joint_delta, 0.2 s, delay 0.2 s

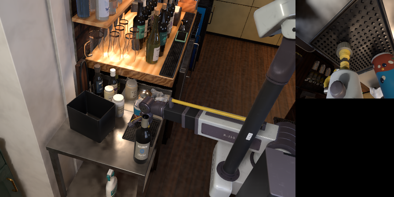R joints -75 79 44 77 0 -79 -80, 199 571 31, 0 0 -100, 42 91 0, 0. Torso joints 680. Camera -696 399 1046, 75 15 -65, 27 -96 9

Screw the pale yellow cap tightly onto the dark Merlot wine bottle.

R500531497497500469499500
